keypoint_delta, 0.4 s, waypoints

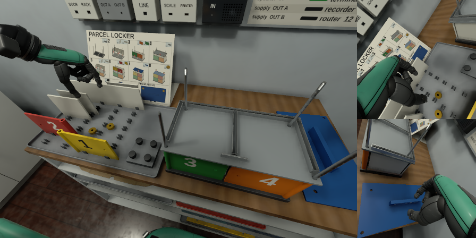R 487 277 183, 0 100 0, -70 0 71, 16, tips 15 25 125, 15 69 125, 6 43 74, -10 40 66, -21 39 59. L -282 256 365, 0 100 0, -69 0 -72, 34, tips 14 -15 127, 15 -82 128, 5 -44 90, -10 -38 74, -21 -37 63. Base. Head 15 40. Camera 478, -3 74 67, 100 4 0

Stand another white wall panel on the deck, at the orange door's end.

R500500500497500503503500497t500500500i500500500m500500500r500500500l500500499 L500500500457500455543500545t501527497i506476497m499440535r497437548l491434540 B500500500
